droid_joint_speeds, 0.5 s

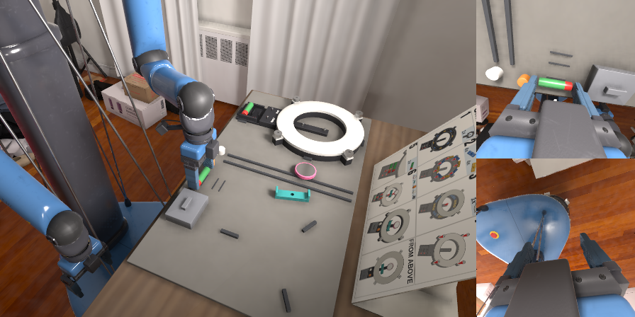R joints -2 -34 86 0 -52 2, 136 -214 553, 0 0 -100, 0 -100 0, 94. L joints -32 -11 118 0 -107 37, 318 65 792, 0 0 -100, 9 -100 0, 72. Torso joints 659. Base. Camera 658 -408 1393, -32 65 -69, 88 47 3

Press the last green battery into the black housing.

[0.00, 0.00, 0.00, 0.00, 0.00, 0.00, 0.00, 0.00, 0.00, 0.00, 0.00, 0.00, 0.00, 0.43, 0.000, 0.000, 0.000, 0.000]
